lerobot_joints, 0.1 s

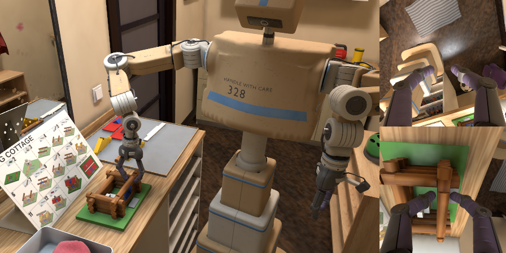R joints 74 59 -97 108 -67 -19 34, 344 -364 94, 11 1 -99, -21 98 -1, 24, tips 0 -20 146, 0 20 146. L joints 109 41 -104 110 -84 13 -37, 372 289 267, 0 0 -100, 97 -25 0, 29, tips 0 23 146, 0 -22 147. Torso joints 584. Base. Camera 1085 265 841, -78 -40 -48, -47 88 3
{"right_j1.pos": 74.0, "right_j2.pos": 58.7, "right_j3.pos": -97.3, "right_j4.pos": 108.2, "right_j5.pos": -67.1, "right_j6.pos": -18.8, "right_j7.pos": 34.2, "right_grip.pos": 19, "right_thumb_x.pos": 0.0, "right_thumb_y.pos": -20.4, "right_thumb_z.pos": 146.0, "right_index_x.pos": 0.0, "right_index_y.pos": 20.4, "right_index_z.pos": 146.5, "left_j1.pos": 109.3, "left_j2.pos": 41.4, "left_j3.pos": -104.1, "left_j4.pos": 109.8, "left_j5.pos": -83.9, "left_j6.pos": 12.6, "left_j7.pos": -37.3, "left_grip.pos": 23, "left_thumb_x.pos": 0.0, "left_thumb_y.pos": 22.9, "left_thumb_z.pos": 145.7, "left_index_x.pos": 0.0, "left_index_y.pos": -22.3, "left_index_z.pos": 146.8, "t1.pos": 583.6, "forward.pos": 0.0, "left.pos": 0.0, "turn_left.pos": 0.0}

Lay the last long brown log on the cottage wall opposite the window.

{"right_j1.pos": 74.3, "right_j2.pos": 58.9, "right_j3.pos": -97.2, "right_j4.pos": 108.6, "right_j5.pos": -67.6, "right_j6.pos": -18.7, "right_j7.pos": 34.5, "right_grip.pos": 20, "right_thumb_x.pos": 0.0, "right_thumb_y.pos": -20.8, "right_thumb_z.pos": 145.9, "right_index_x.pos": 0.0, "right_index_y.pos": 20.4, "right_index_z.pos": 146.4, "left_j1.pos": 109.3, "left_j2.pos": 41.4, "left_j3.pos": -104.1, "left_j4.pos": 109.8, "left_j5.pos": -83.9, "left_j6.pos": 12.6, "left_j7.pos": -37.3, "left_grip.pos": 23, "left_thumb_x.pos": 0.0, "left_thumb_y.pos": 22.6, "left_thumb_z.pos": 145.7, "left_index_x.pos": 0.0, "left_index_y.pos": -22.4, "left_index_z.pos": 146.7, "t1.pos": 583.6, "forward.pos": 0.0, "left.pos": 0.0, "turn_left.pos": 0.0}
